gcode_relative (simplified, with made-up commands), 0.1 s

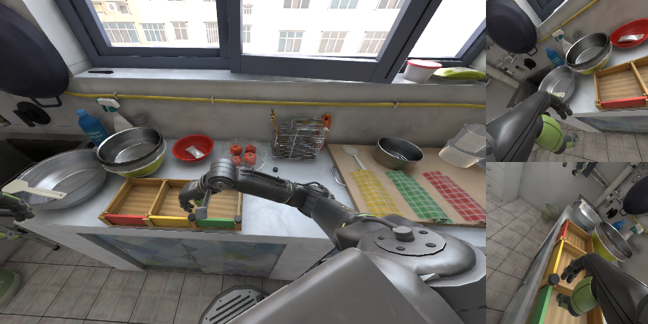R 416 -4 108, 1 1 -100, 62 79 2, 26, tips 15 25 124, 24 65 125, 7 67 126, -10 41 63, -21 40 57. L 464 373 242, 0 0 -100, -100 -3 0, 34, tips 15 -22 125, 24 -71 126, 6 -71 126, -10 -40 66, -21 -39 60. Base. Head -25 45. Camera 96 -32 614, 64 -30 -71, -42 -91 0

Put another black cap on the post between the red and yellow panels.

T1 G91 G1 X4.8 Y-17.3 Z3.1 A-0.2 B0.1 C-3.9 S38.0
T1 M100 (little) -0.1 0.1 1.2
T2 G91 G1 X-0.1 Y-0.3 Z0.2 A0.0 B0.0 C0.0 S34.1
